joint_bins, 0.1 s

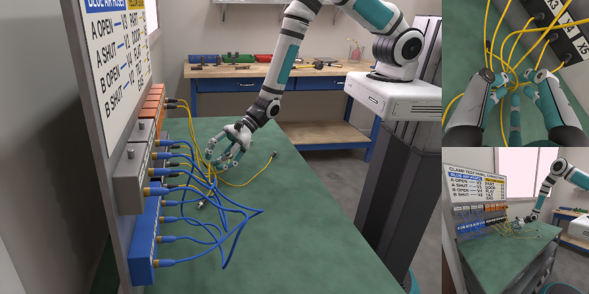R joints -12 50 115 -26 -40 115, 664 200 73, 68 43 -59, 36 -90 -24, 33, tips 0 -25 146, 23 -8 147, 14 20 146, -15 20 147, -23 -7 146. Torso joints 778. Base. Camera 638 1001 520, 1 -90 -45, -100 -1 1

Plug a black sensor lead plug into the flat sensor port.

127 129 126 128 129 128 54 128 128 128 128 128 128 128 128 128 128 128 128 128 128 128 128 128 128 128
